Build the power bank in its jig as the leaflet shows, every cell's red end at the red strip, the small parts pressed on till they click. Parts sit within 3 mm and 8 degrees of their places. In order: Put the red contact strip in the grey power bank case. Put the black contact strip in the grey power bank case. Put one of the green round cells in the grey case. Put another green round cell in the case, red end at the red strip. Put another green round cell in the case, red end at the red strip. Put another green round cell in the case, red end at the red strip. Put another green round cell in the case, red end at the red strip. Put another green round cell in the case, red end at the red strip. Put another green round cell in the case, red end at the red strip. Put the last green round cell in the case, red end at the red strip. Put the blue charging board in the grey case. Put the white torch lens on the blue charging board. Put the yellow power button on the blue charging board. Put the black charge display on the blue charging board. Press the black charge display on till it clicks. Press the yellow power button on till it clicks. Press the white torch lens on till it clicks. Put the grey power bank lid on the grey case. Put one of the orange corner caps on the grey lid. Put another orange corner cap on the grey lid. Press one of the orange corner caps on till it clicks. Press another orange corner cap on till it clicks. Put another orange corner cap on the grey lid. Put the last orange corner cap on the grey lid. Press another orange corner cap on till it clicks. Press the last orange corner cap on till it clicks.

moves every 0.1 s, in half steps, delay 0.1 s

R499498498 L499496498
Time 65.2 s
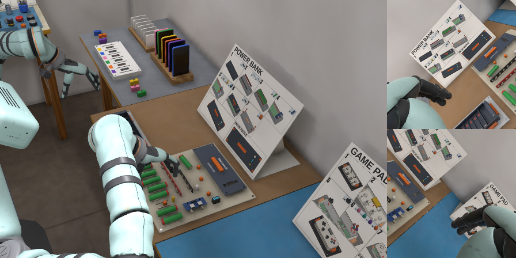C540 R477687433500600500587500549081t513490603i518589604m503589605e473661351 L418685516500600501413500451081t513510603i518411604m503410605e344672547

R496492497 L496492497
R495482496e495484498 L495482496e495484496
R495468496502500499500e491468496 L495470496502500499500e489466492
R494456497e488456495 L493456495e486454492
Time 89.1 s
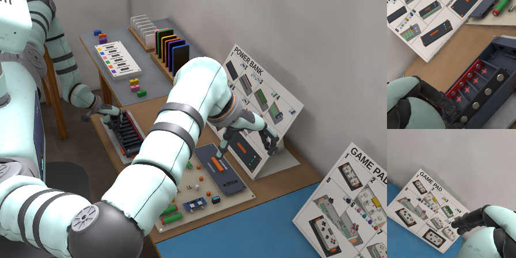C540 R523641407500600500597500524081t513490603i518589604m503589605e471612334 L431755561508600502408508461001t513466602i518452605m500453605e382646568

Lt500507502
Lt500507502
Lt500508502
Lt500508502
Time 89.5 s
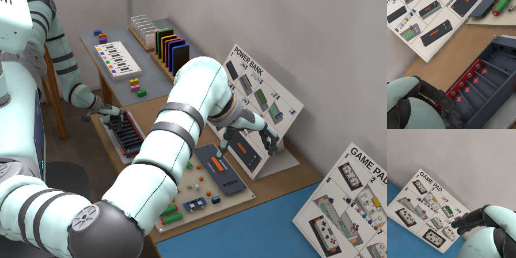C540 R523641407500600500597500524081t513490603i518589604m503589605e471612334 L431756561508600501408508461007t513471603i518451605m500451605e382646568

hold
L498494497t500499501i500499501m501498501
L506476485t500496500
L516458471t500496500m502499500
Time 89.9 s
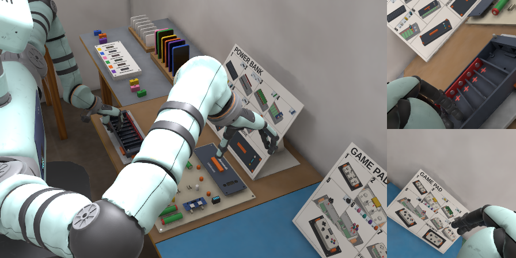C540 R523641407500600500597500524081t513490603i518589604m503589605e471612334 L431755561508600501408508461011t513474604i518450606m500450605e382646568

L537464443499498503500t500498500m502500500
L554480420500496504500m502500500
L559490408500496504500i500500499
L559496405498498505500m501500500e567544501
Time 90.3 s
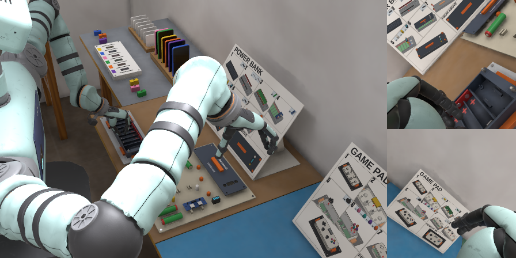C540 R523641407500600500597500524081t513490603i518589604m503589605e471612334 L442749545506600502409506459009t513471604i518450606m503450605e388648568

L560498402498498505500e582550495
L558498403498498505500e585552489
L553500413498498505500
L546506426500498504500
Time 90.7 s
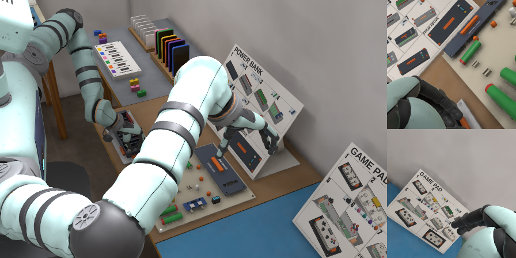C540 R523641407500600500597500524081t513490603i518589604m503589605e471612334 L455750525501600500409501458009t513471604i518450605m503450605e406659566

L533512448
L517518470
L507512487
hold
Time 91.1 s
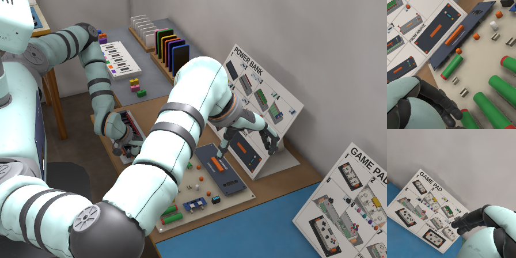C540 R523641407500600500597500524081t513490603i518589604m503589605e471612334 L460753517500600501410500457009t513471604i518450605m503450605e413666563

L497498499
hold
hold
Lt500504501i500495502m500503498
Lt500516503i499482503m501511488
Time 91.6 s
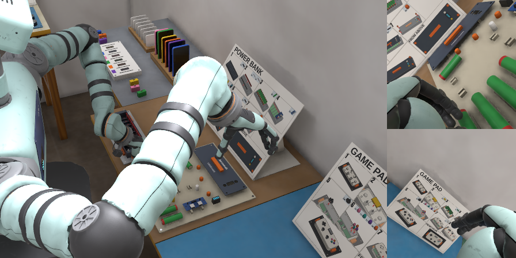C540 R523641407500600500597500524081t513490603i518589604m503589605e471612334 L460753517500600501410501457010t513472604i518449605m503450605e413666563

Lt500528502i497470501m501515472
Lt500533498i496468497m501509465
Lt500525496i496479496m501501472
Lm501499484
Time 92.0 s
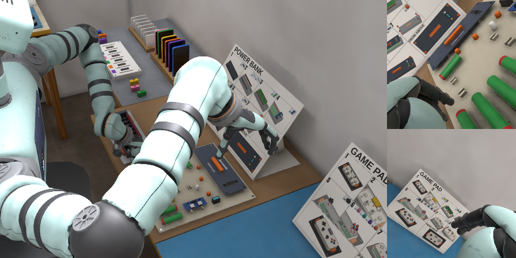C540 R523641407500600500597500524081t513490603i518589604m503589605e471612334 L460753517500600501410501457053t513504605i514414605m505464569e413666563

hold
hold
hold
Lt500494501i500502500
Li500505501
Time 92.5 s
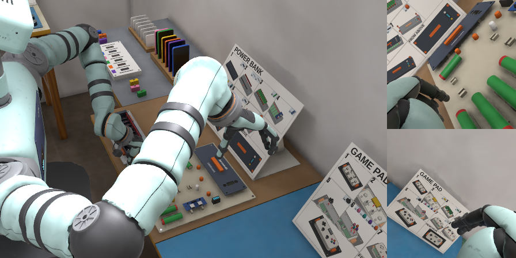C540 R523641407500600500597500524081t513490603i518589604m503589605e471612334 L460753517500600501410501457060t513510603i513412604m505464562e413666563

hold
hold
hold
hold
L499512498
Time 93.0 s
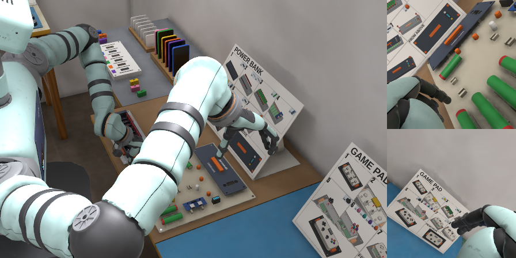C540 R523641407500600500597500524081t513490603i518589604m503589605e471612334 L460753517500600501410501457052t513504604i513416605m505464562e413666563

L499528498500498500500
L499528498e511518491
L499520498
hold
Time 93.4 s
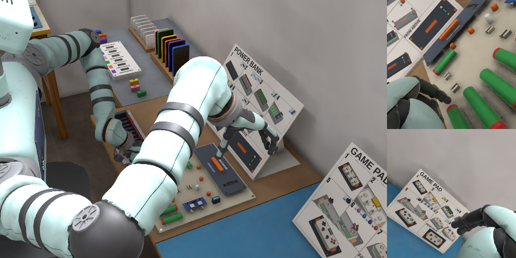C540 R523641407500600500597500524081t513490603i518589604m503589605e471612334 L460759517500600501410500456052t513504604i513416605m505464562e415670561

L497500499
hold
hold
L498498501t500496500i500504500
L499498503t500494500i500506500
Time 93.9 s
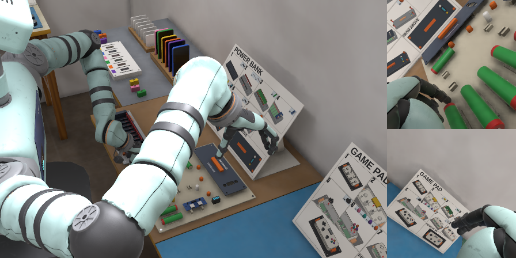C540 R523641407500600500597500524081t513490603i518589604m503589605e471612334 L460760517500600501410501456050t513503604i513418605m505464562e415670561

Lt500494500i500506500
Lt500494500i500506500
Lt500494500i500506500
Lt500496501i500504501
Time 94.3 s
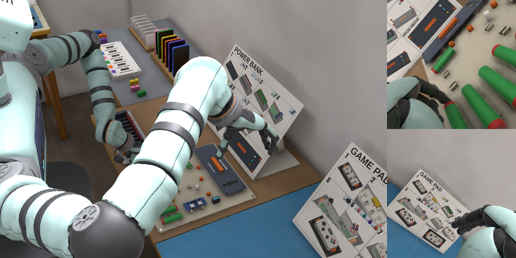C540 R523641407500600500597500524081t513490603i518589604m503589605e471612334 L460760517500600501410501456042t513498604i513424605m505464562e414670561

Lt500491501i500509501m500500499
Lt500486500i500514500m500500497
L499492498t501485500i501515500
L497468499i501515500m500500497
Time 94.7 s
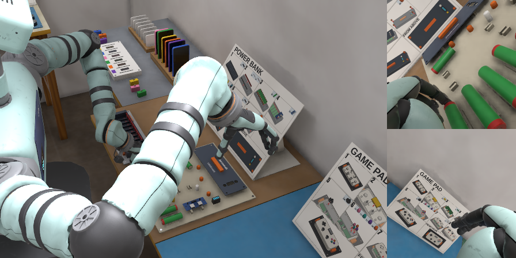C540 R523641407500600500597500524081t513490603i518589604m503589605e471612334 L460759517500600501410500456040t513497605i513425605m505464560e414670561

L495444507m500500497
L479442544
L460456584m500500497e431418532
L450474608e416416526
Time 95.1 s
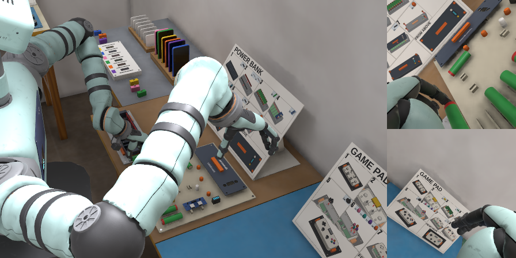C540 R523641407500600500597500524081t513490603i518589604m503589605e471612334 L457750524500600501410501456040t513497605i513425606m505464557e409662565

L446488617e415426515
L445496620m500500498
L446498617
L446498617
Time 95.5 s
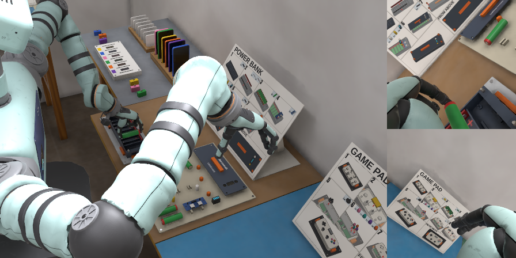C540 R523641407500600500597500524081t513490603i518589604m503589605e471612334 L444748553500600500410501457040t513497605i513425606m505463554e388644568

L446498617m500499499
L448502609
L453508597
L467516569
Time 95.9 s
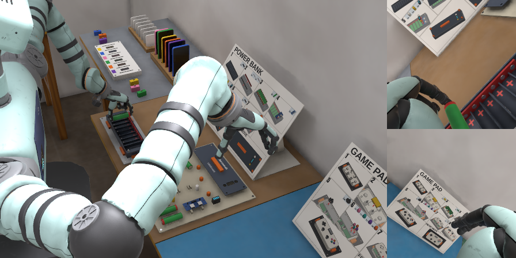C540 R523641407500600500597500524081t513490603i518589604m503589605e471613334 L433749577500600500410500457041t513497605i513425606m505463553e380639567

L479522537
L490516515
hold
hold
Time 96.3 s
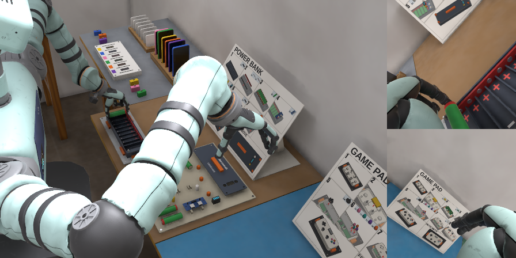C540 R523641407500600500597500524081t513490603i518589604m503589605e471613334 L430753582500600500410500456041t513497605i513425606m505463553e380642567

hold
hold
L500502500
L498510501
L498512501
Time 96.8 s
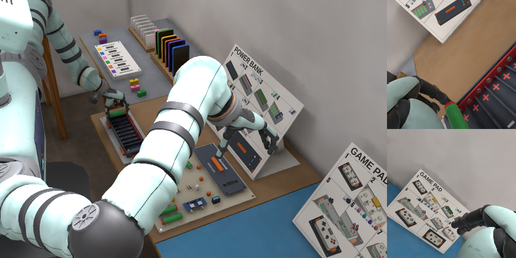C540 R523641407500600500597500524081t513490603i518589604m503589605e471612334 L431754582500600501410500456041t513497605i513425606m505463553e380644568

L499508498
L499508498
L497508499500500500500
hold
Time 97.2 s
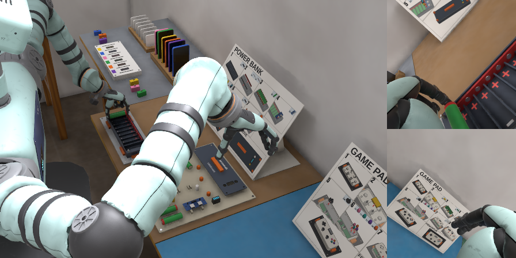C540 R523641407500600501597500524081t513490603i518589604m503589605e471613334 L431755582500600501410500456041t513498605i513425606m505463553e381644568

hold
L499504498
L499504498501500497500
hold
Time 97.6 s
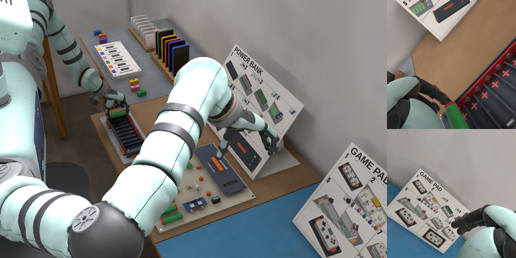C540 R523641407500600500597500524081t513490603i518589604m503589605e471613334 L431755583499600500410500456041t513498605i513425606m505463553e380644568

L497506499
hold
hold
hold
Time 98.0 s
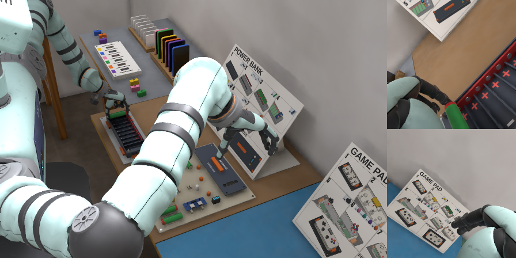C540 R523641407500600500597500524081t513490603i518589604m503589605e471613334 L431755583499600501410500456041t513498605i513425606m505463553e380644568

L499504498
L499504498501498497500
hold
L499506498501500497500
hold
